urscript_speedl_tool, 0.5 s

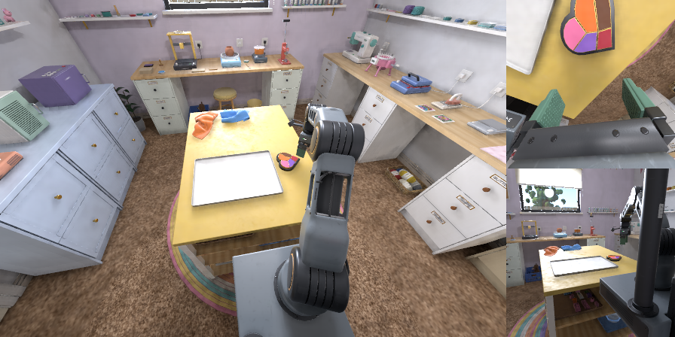R 251 547 623, 0 100 0, 57 0 82, 94. Base. Camera 701, 0 74 67, 100 0 0

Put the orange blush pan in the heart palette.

speedl(in_tool([-0.170, -0.014, -0.020, 0.00, 0.00, 0.00]), a=5)
rq_move(0)
set_base([0.000, 0.000, 0.000])
